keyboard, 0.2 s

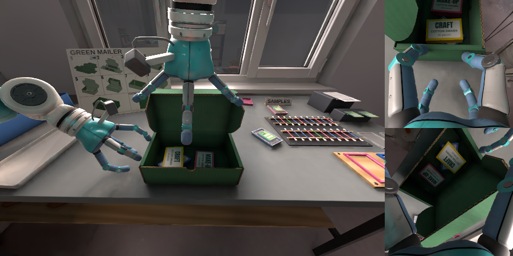R -10 122 247, -5 99 16, 0 -16 99, 126, tips 0 -105 99, 103 0 102, 0 104 100, -105 0 99. L -152 252 238, 70 71 1, 51 -49 -71, 61, tips 0 36 123, 51 0 125, 0 -38 123, -38 0 123. Base. Head 0 35. Camera 1042, 0 57 82, 100 0 0

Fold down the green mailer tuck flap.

R> r24 w4 l2 x1 ring 1 0 1 L> x7 thumb 0 2 0 middle 0 -2 1 ring -3 0 0
